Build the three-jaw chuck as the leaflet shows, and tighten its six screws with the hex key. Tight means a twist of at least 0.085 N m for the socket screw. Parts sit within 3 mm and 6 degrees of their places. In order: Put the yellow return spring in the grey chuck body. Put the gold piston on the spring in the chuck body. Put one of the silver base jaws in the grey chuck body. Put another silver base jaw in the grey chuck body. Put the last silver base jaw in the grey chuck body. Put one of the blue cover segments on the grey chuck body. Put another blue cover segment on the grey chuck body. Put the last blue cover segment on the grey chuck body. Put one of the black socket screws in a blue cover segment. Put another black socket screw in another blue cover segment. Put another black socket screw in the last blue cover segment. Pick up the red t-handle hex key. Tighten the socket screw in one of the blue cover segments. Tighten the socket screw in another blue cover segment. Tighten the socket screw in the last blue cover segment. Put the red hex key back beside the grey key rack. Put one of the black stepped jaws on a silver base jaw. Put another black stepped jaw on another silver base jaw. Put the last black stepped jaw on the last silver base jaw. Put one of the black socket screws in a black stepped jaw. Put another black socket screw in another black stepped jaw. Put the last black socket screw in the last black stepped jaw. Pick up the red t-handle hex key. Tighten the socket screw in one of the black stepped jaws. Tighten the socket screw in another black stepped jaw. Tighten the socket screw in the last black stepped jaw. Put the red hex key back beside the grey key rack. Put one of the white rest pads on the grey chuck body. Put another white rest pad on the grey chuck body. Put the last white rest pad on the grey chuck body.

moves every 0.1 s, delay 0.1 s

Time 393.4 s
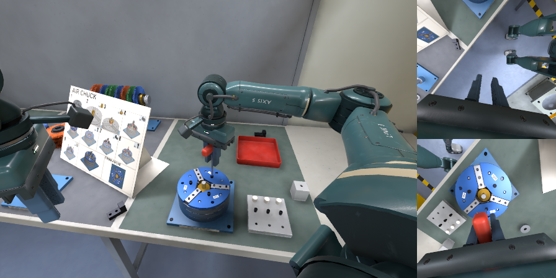C534 R500593356501600500414501551018e572541337 L436565297500600500537500407022e393500235 E463534

R501500499500440500500
R501500499500440500500
R500500500500439500500
R500500500500443500500e501498500
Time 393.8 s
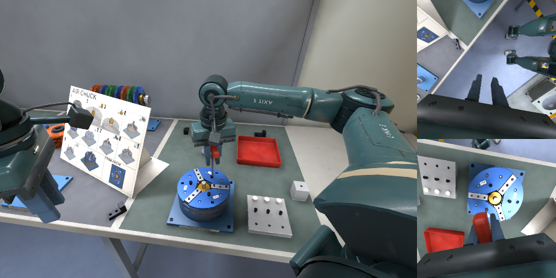C534 R500593356500600500406500466018e573541336 L436565297500600500537500407022e393500235 E463534

R500502500500463500500
R500503500500486500500
R500504500
R500504500
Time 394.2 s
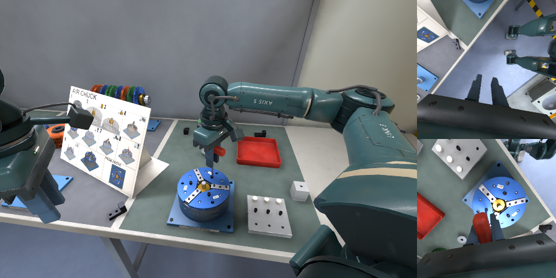C534 R500593356500600499437500422018e573541336 L436566297500600500537500407022e393500235 E463534

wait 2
R500502500
R500500500
R499499500
R499498500
R499499501
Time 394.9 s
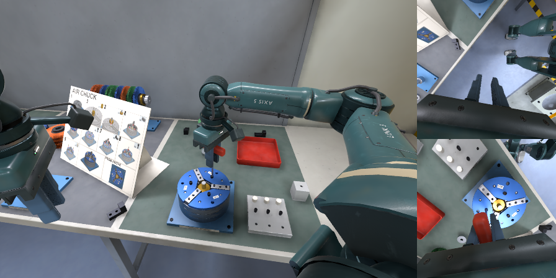C534 R500593356500600499437500422018e573541336 L436566297500600500537500407022e393500235 E463534

R500501501
R500504500
R500505500
hold
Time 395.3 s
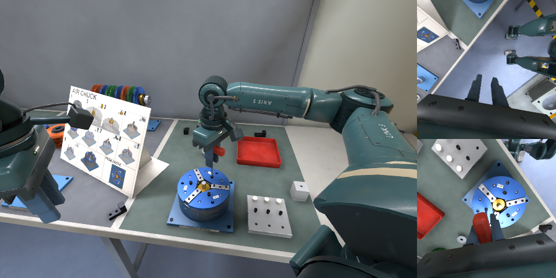C534 R500594356500600500437500422018e573541336 L436565297500600500537500407022e393500235 E463534

hold
hold
R500501500500522500500
R500501500500544500500
